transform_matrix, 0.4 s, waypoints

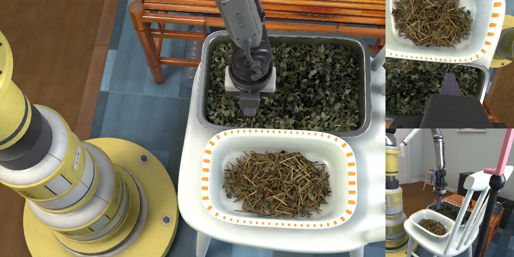R 389 125 538, 0 0 -100, -100 -6 0, 0. Camera 425 -281 1494, -13 35 -93, 99 14 -9
matrix: 0.060 -0.998 0.001 0.389 -0.998 -0.060 0.001 0.125 -0.001 -0.001 -1.000 0.538; gripper: 0.000

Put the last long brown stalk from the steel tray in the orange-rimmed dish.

matrix: 0.051 -0.999 0.001 0.389 -0.999 -0.051 0.001 0.126 -0.001 -0.001 -1.000 0.533
